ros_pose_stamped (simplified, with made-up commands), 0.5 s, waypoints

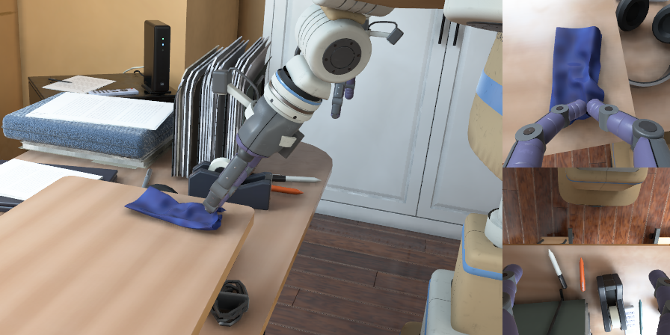R 338 -71 951, 0 0 -100, 0 100 0, 126, tips 0 -74 146, 0 74 147. L 414 380 919, 50 -2 -87, -5 -100 -1, 0, tips 0 8 145, 0 -7 146. Camera 192 1032 1222, 25 -90 -35, -95 -29 7
right_pose: {position: {x: 0.3384, y: -0.0715, z: 0.9511}, orientation: {x: 0.000, y: -1.000, z: 0.001, w: 0.001}}
right_gripper: {position: 0.1261}
right_thumb: {thumb_x: 0.0000, thumb_y: -0.0744, thumb_z: 0.1461}
right_index: {index_x: 0.0000, index_y: 0.0736, index_z: 0.1467}
left_pose: {position: {x: 0.4139, y: 0.3802, z: 0.9195}, orientation: {x: 0.966, y: -0.026, z: 0.258, w: 0.002}}
left_gripper: {position: 0.0000}
left_thumb: {thumb_x: 0.0000, thumb_y: 0.0085, thumb_z: 0.1453}
left_index: {index_x: 0.0000, index_y: -0.0066, index_z: 0.1459}

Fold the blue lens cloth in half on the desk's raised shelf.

right_pose: {position: {x: 0.3387, y: -0.0718, z: 0.9513}, orientation: {x: 0.000, y: -1.000, z: 0.000, w: 0.001}}
left_pose: {position: {x: 0.4151, y: 0.3755, z: 0.9215}, orientation: {x: 0.947, y: -0.077, z: 0.259, w: -0.175}}
left_thumb: {thumb_x: 0.0000, thumb_y: 0.0074, thumb_z: 0.1443}
left_index: {index_x: 0.0000, index_y: -0.0045, index_z: 0.1451}
